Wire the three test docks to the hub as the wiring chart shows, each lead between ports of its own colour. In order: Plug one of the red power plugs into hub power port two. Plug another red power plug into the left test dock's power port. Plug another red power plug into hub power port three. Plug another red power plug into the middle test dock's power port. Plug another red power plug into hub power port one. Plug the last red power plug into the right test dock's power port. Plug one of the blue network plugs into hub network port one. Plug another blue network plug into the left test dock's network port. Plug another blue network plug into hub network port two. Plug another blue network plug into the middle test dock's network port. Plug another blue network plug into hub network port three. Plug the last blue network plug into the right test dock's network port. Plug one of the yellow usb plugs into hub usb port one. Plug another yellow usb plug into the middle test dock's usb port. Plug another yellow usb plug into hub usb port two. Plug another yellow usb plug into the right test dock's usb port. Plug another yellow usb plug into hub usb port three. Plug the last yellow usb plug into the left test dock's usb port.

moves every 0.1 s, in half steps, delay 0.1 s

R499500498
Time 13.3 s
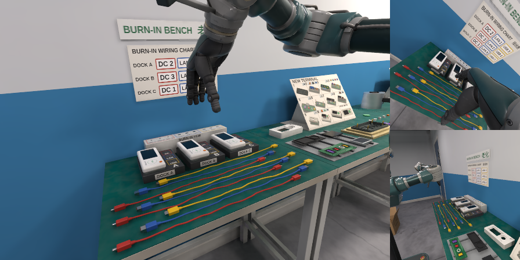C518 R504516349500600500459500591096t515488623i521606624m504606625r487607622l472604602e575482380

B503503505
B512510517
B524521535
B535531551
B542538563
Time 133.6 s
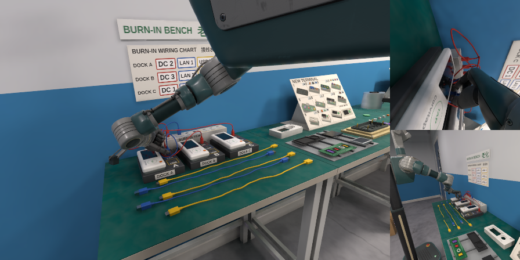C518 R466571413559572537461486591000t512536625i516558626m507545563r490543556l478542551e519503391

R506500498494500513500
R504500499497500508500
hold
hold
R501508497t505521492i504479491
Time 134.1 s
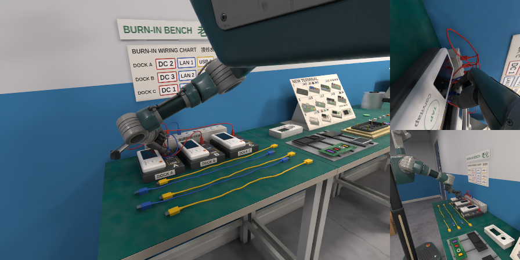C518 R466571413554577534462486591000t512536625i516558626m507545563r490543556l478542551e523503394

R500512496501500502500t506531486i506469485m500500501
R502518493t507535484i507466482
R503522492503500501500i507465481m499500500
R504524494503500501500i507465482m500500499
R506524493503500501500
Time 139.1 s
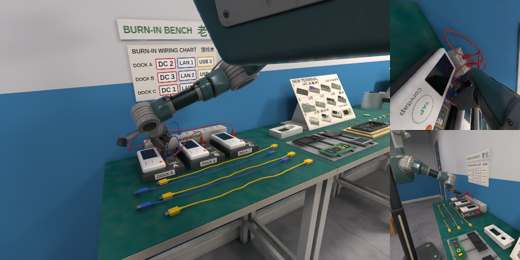C518 R467573413540589522459495591000t513537624i516558625m507544565r490542558l478541552e534501399

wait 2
R505508496t505522491i505474488r500501500
R505500496t504515495i503484494m500500502r500500503l501498502
R505496496t503498500i500501499m500500505r500498508l501498506
R502492495t502493501i499506500m500499509r500499506l501498507
R495482491t502492501i499506500r500499503
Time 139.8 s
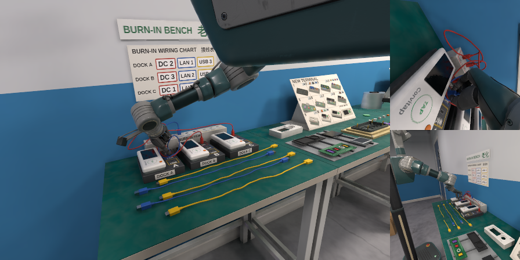C518 R467572413540589522459496591001t514536624i516559625m507545566r490541560l479540554e535501399

R484468487i499505500r500500503l500499502e484484504
R475442484497502497500t500498500i500502500m499500502r500500503l500500502e474472506
R473420485492500495500e476464509
R497416486485486495500r500500501e516458524
R530426484478470498500t500499500
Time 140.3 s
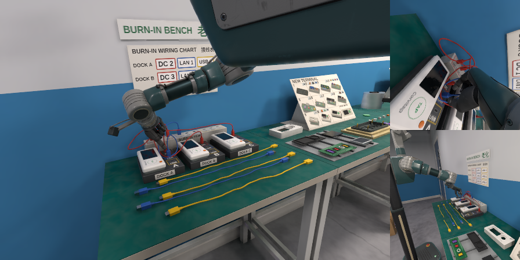C518 R463561411542589519459500591010t515529625i515565625m506544574r490541566l479539560e531496400

R555440487473462497500
R560452490470460494500i500501500
R560466490470460488500
R558472490468460484500
R558480490469460482500
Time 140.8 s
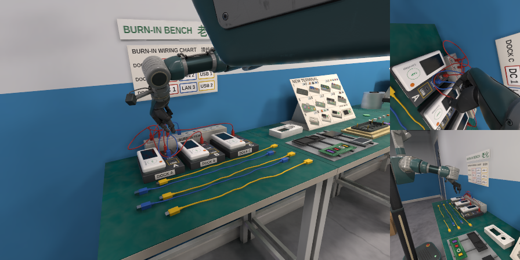C518 R475547408541590512434521572011t515528624i516565625m506544574r490541566l479539560e550486408

R560486490469462482500t500499500i499501500
R562490489471462481500
R564492488474460478500
R563494486476458477500e539476502
R563496485476456477500
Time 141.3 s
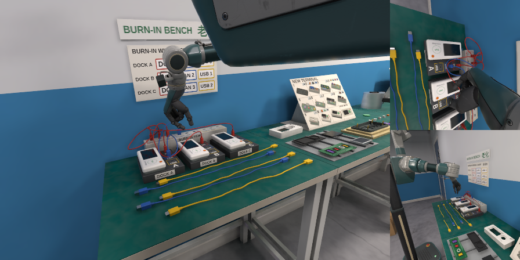C518 R491543405553585506420547537012t515527624i515566625m506544574r490541566l479539560e565480410

R563496486477456479500
R567496485478456481500
R571498484478454483500
R571500484478452483500
R571502484479452484500
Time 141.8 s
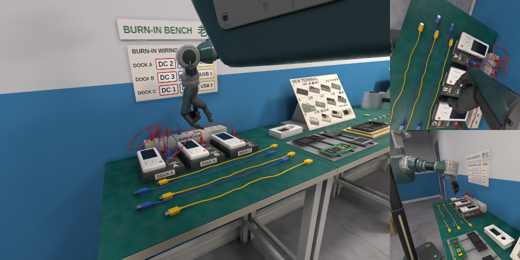C518 R508542402564576513424565494012t515527624i515566625m506544574r490541566l479539560e575476409

R567502485478452487500
R567502485476450488500
R568502487474450488500
R568506487470450490500
R568510487468452489500
